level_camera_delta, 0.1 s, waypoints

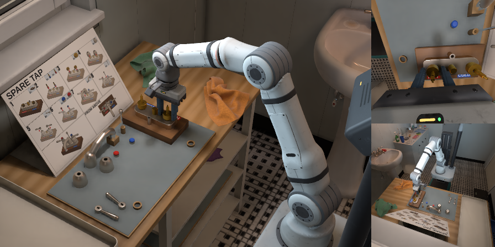R -43 1129 1285, -1 100 0, -87 0 50, 39. Base. Camera 1215, 1 67 74, 100 -1 0

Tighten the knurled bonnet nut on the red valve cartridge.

R501500499500500500480 B500500500
